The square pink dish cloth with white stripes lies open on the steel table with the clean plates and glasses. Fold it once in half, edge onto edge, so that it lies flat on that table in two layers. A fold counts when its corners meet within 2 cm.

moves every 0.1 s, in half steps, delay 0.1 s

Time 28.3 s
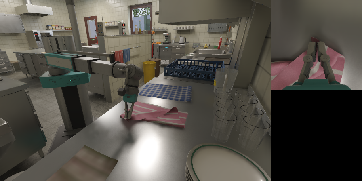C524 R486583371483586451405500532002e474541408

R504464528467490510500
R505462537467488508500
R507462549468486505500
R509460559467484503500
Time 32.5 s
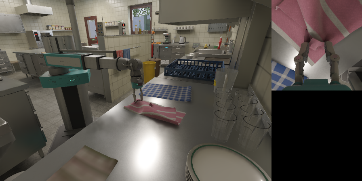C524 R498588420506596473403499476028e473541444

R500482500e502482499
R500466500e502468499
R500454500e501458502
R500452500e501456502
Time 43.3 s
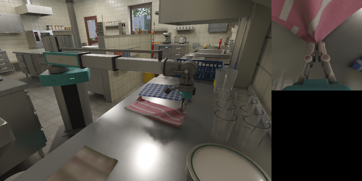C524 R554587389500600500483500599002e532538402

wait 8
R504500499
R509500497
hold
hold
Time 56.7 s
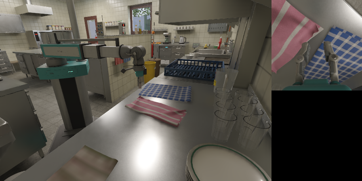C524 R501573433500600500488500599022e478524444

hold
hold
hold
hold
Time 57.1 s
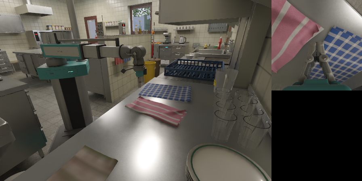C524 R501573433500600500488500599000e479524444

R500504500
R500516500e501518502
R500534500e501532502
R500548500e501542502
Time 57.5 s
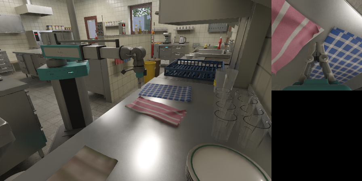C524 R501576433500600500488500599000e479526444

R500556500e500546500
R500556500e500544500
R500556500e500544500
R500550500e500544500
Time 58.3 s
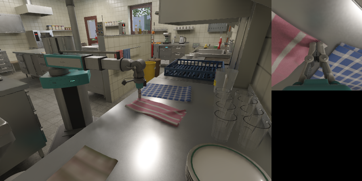C524 R501592433500600500488500599000e479543444

R502502499
hold
hold
hold
R502498499
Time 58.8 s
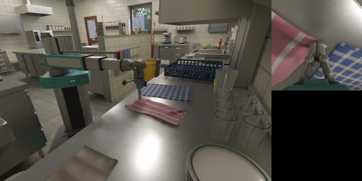C524 R501592433500600500488500599000e479543444

R502488499e500488500
R500472500e500472500
R498456501e500460500
R500444500e500456500
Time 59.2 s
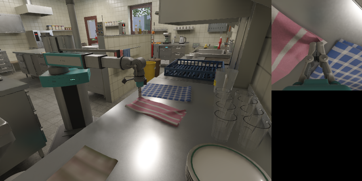C524 R501588433500600500488500599000e479540444

R502442499e500456500
R500442500e500456500
R500444500e498456501
R500446500e500456500
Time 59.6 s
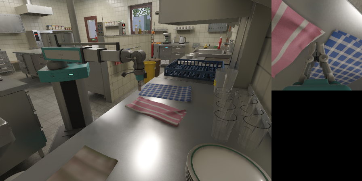C524 R501578433500600500488500599000e479530444

R500456500e500458500
hold
R500494500
R500502500
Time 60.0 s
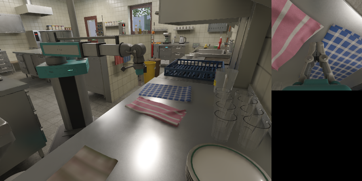C524 R501571433500600500488500599000e479522444

hold
hold
R500500500500500500540
R500500500500500500540
R500500500500500500540
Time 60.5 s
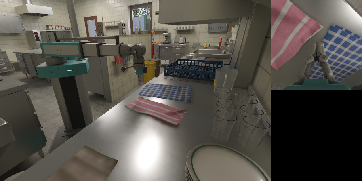C524 R501571433500600500488500599000e479522444

R500500500500500500540
R500500500500500500540
R500500500500500500540
R500500500500500500540
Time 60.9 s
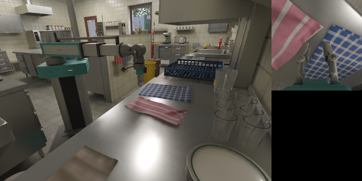C524 R501571433500600500488500599027e479522444

R500500500500500500535
hold
hold
hold
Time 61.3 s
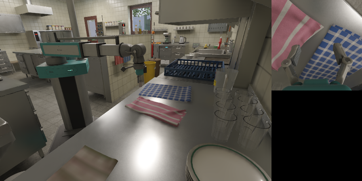C524 R501571433500600500488500599061e479522444

hold
hold
hold
R500496500
R500486500e500486500
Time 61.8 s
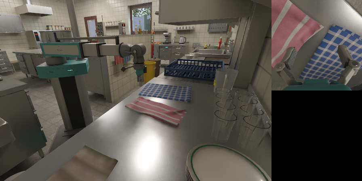C524 R501571433500600500488500599070e479522444

R500470500e500470500
R500454500e500460500
R500444500e500456500
R500442500e500456500
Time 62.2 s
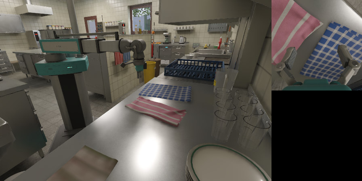C524 R501564433500600500488500599070e479516444

R500442500e500456500
R500450500e500456500
R500466500e500466500
hold
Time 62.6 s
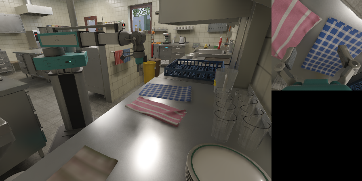C524 R501554433500600500488500599070e479506444

hold
hold
hold
hold
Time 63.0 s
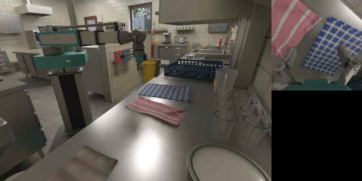C524 R501553433500600500488500599070e479504444

hold
hold
hold
hold
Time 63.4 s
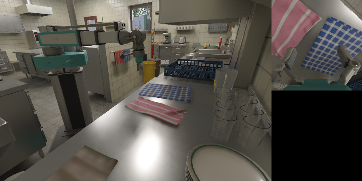C524 R501553433500600500488500599070e479504444

hold
hold
hold
hold
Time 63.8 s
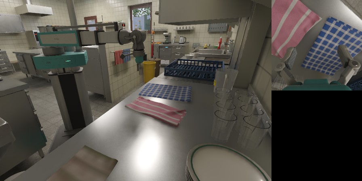C524 R501553433500600500488500599070e479504444

done
